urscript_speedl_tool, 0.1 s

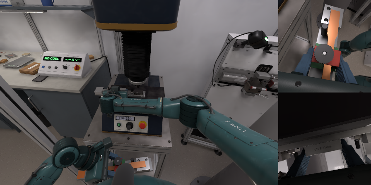R -106 413 505, 5 42 90, -100 -1 6, 62. L -76 502 158, 62 79 6, 11 0 -99, 44. Base. Head -6 40. Camera 584, 0 64 76, 100 0 0

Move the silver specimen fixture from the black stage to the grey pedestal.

speedl(in_tool([0.000, 0.000, 0.000, 0.00, 0.00, 0.00]), a=5) # right
rq_move(134) # right
speedl(in_tool([0.000, 0.000, 0.000, 0.00, 0.00, 0.00]), a=5) # left
rq_move(245) # left
set_base([0.000, 0.000, 0.00])
set_head([0.00, 0.00])
